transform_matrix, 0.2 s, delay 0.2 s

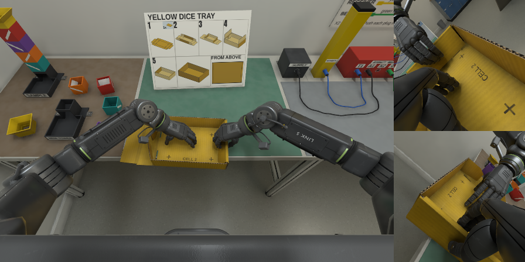R 435 -100 835, 1 2 -100, 5 100 2, 14, tips 13 29 103, 17 55 104, 3 56 105, -10 55 101, -24 54 92. L 454 62 813, 1 -2 -100, 10 100 -2, 81, tips 13 11 103, 18 -89 104, 3 -90 105, -11 -90 102, -24 -88 86. Base. Head 0 57. Camera 120 1 1425, 54 0 -84, 0 -100 0
right matrix: -0.999 0.054 0.006 0.435 0.054 0.998 0.016 -0.100 -0.005 0.017 -1.000 0.835; gripper: 0.014; thumb: 0.013 0.029 0.103; index: 0.017 0.055 0.104; middle: 0.003 0.056 0.105; ring: -0.010 0.055 0.101; little: -0.024 0.054 0.092
left matrix: -0.995 0.096 0.008 0.454 0.096 0.995 -0.021 0.062 -0.010 -0.020 -1.000 0.813; gripper: 0.081; thumb: 0.013 0.011 0.103; index: 0.018 -0.089 0.104; middle: 0.003 -0.090 0.105; ring: -0.011 -0.090 0.102; little: -0.024 -0.088 0.086
base: 0.000 0.000 0.000
head: -0.001 1.001

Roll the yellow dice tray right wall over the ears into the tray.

right matrix: -0.998 0.062 0.005 0.435 0.062 0.990 0.127 -0.102 0.002 0.127 -0.992 0.836; gripper: 0.000; thumb: 0.016 0.052 0.092; index: 0.017 0.039 0.099; middle: 0.004 0.046 0.101; ring: -0.010 0.049 0.100; little: -0.023 0.055 0.092
left matrix: -0.995 0.098 0.004 0.453 0.098 0.995 0.002 0.064 -0.003 0.003 -1.000 0.808; gripper: 0.073; index: 0.018 -0.090 0.104; middle: 0.004 -0.081 0.106
head: 0.000 1.001
